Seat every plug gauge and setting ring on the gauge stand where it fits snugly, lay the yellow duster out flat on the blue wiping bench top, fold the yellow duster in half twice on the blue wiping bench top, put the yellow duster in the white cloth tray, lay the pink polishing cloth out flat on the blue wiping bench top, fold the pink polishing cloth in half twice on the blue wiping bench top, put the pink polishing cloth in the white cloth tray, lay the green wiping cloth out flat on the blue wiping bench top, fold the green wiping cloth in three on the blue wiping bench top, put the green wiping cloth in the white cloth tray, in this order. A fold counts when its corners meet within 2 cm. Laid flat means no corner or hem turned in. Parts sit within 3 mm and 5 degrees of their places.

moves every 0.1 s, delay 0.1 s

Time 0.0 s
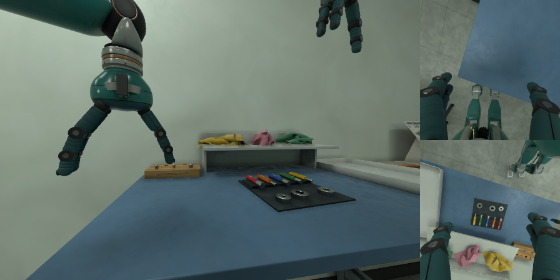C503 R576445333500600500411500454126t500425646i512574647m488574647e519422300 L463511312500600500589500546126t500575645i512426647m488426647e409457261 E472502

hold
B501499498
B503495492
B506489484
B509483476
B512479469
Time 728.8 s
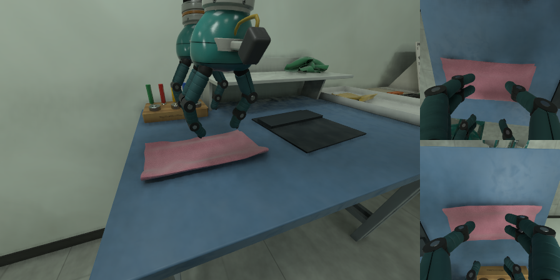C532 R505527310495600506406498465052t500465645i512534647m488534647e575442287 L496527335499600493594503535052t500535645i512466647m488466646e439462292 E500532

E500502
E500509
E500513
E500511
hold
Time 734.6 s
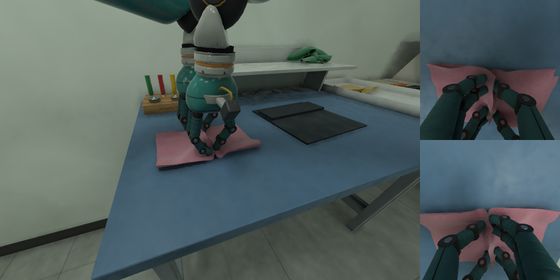C535 R500545312496600505406498465006t500484646i512505647m488508648e566453290 L493545330500600494594503535004t500511647i512488648m488491648e434470291 E500534

Ri500497500m500497499 Li500507499
Rt500505498i500499499m500494498 Lt500496499i500502499m500504499
Rt500508497i500497498m500492497 Lt500492497i500504498m500507498
Rt500510496i500496497m500491496 Lt500489496i500506497m500509497
Lt500489495m500509496
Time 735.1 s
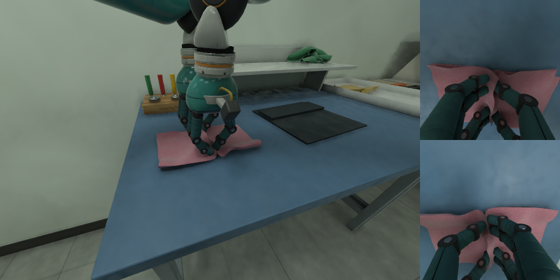C535 R500545312496600505406498465000t500486645i512502645m488505646e566453290 L493545330499600494594503535002t500511646i512491647m488492647e434470291 E500534

hold
Rt500507498 Li500507497
Lt500491496
hold
hold
Rt500508497i500495498m500493497 Lt500489495i500508496m500509496
Rt500513494i500491496m500489495 Lt500485493i500512495m500513495
Lm500513494
Lt500485493
Rt500513494
Ri500491496
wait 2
R500497499 L500498500
R500493499 L500494500
R500488499 L501489500
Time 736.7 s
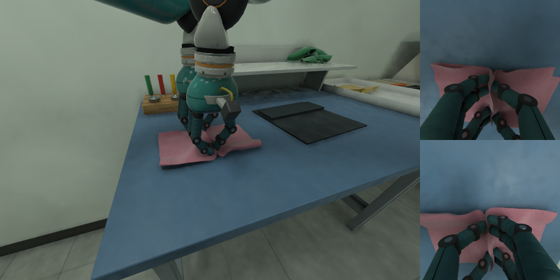C535 R500545312496600505406498465000t500487645i512503645m488504646e567453290 L493544330500600494594503535000t500509645i512491647m488493647e434470291 E500534

R499484500 L501485500i500512495
R500482500 L501484500
R501483500 L501483500
R501483500 L501483499
R500483499 L500484499
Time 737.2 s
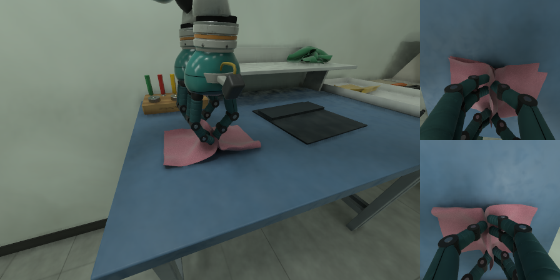C535 R500536312496600505406498465000t500487645i512503646m488504646e568447288 L493536330500600494594503535000t500509645i512491647m488493647e433464291 E500534

R500483500 L499484500
R501483501 L500482501
R501484501 L501482501
R500484500 L500483500
R500484500 L500482500
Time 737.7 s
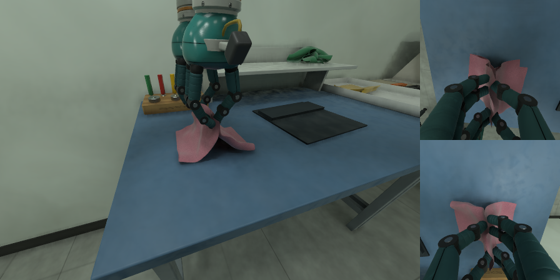C535 R501527312496600505406498465000t500487645i512503646m488504646e570443287 L493527330500600494594503535000t500509645i512491647m488493647e433460291 E500534

R500484500 L500483501
R500486499 L500487500
R499489500 L499490500
R499494500
L500499500
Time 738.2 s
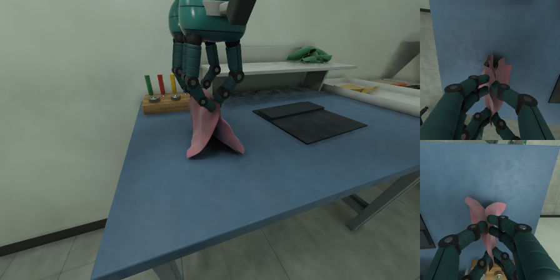C535 R500519312496600505406498465000t500487645i512503646m488504646e570439286 L493519330500600494594503535000t500509645i512491647m488493647e432456291 E500534

hold
hold
hold
hold
hold
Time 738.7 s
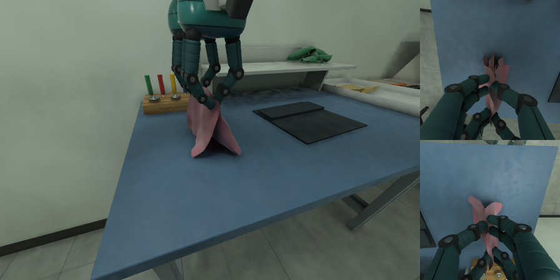C535 R500519312496600505406498465000t500487645i512503645m488504646e570439286 L493519330500600494594503535000t500509645i512491647m488493647e433456291 E500534

R501501500 L500500500
hold
hold
hold
hold
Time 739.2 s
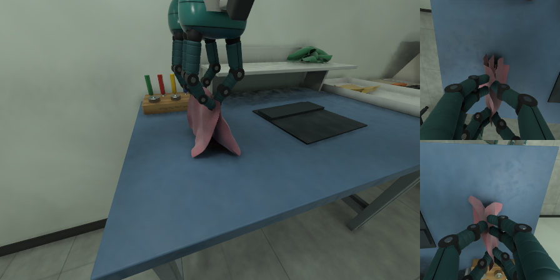C535 R500519312496600505406498465000t500487645i512503645m488504646e571439286 L493519330500600494594503535000t500509645i512491647m488493647e433456291 E500534

hold
hold
hold
R501497501500497500500 L499496500500497500500
R502492502500494500500 L499492501500494500500
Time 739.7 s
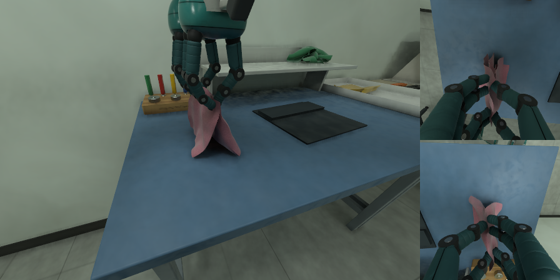C535 R500519312496600505406498465000t500487645i512503645m488504646e571439286 L493519330500600494594503535000t500509645i512491647m488493647e433456291 E500534

R503486504500491500500 L498487502500492500500
R504484506500489500500 L496484503500489500500
R505484507500488500500 L495484504500487500500
R504487508500487500500 L496487504500487500500
R504491509500487500500 L497491503500487500500
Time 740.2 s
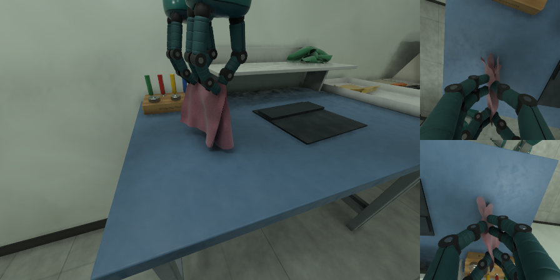C535 R502511315495600504415498447000t500487645i512503645m488504646e573437285 L491511332501600494585503553000t500509645i512491647m488493647e431452290 E500534

R504494510500487500500 L497493502500487500500
R503496510500487500500 L497495502500487500500
R502496509500488500500 L497496503500488500500
R502496509500488500500 L497497504500488500500
R503496510500487499500 L497498503500487500500
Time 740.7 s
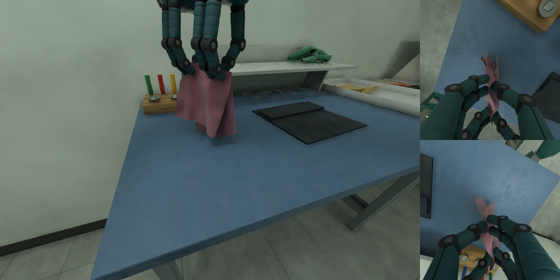C535 R504508319494600503428498430000t500487645i512503645m488504646e574438285 L490508333502600494572502570000t500509645i512491647m488493647e430450290 E500534

R503497511501487500500 L497498503500487500500
R503498511501487500500 L497497503500487500500
R504499510501487500500 L498496503500487499500
R503499510501488499500 L498497503501488499500
R502499510503488499500 L499499503503488499500
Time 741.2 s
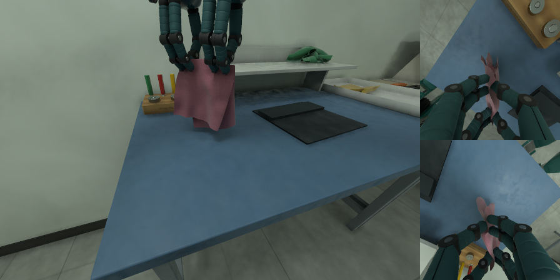C535 R506507325494600502447498415000t500487645i512503645m488504646e573440286 L489507335504600495553502585000t500509645i512491647m488493647e429449289 E500534

R502499510504488499500 L499500502504488499500
R502499511504488499500e498498500 L499500502504488499500
R501499511504488499500 L500500503504488499500
R501500511505488499500 L501500503504488499500
R502500511505488499500 L501500503505488499500
